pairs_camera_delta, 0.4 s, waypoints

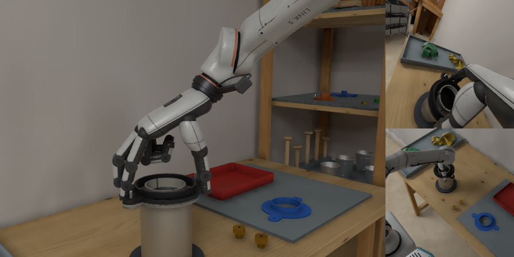R -51 113 741, -2 98 18, -99 1 -16, 133, tips 21 -10 176, 34 145 178, 9 144 178, -14 57 94, -30 56 85. Base. Camera 404, 0 -98 -18

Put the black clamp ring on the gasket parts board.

position x=+0 y=+0 z=+0 grip=-19 thumb thumb_x=+1 thumb_y=+36 thumb_z=+3 index index_x=-1 index_y=-17 index_z=+3 middle middle_x=+0 middle_y=-16 middle_z=+0 ring ring_x=+0 ring_y=+0 ring_z=-4 little little_x=+0 little_y=+0 little_z=-4 | base forward=+0 left=+0 turn_left=+0.0
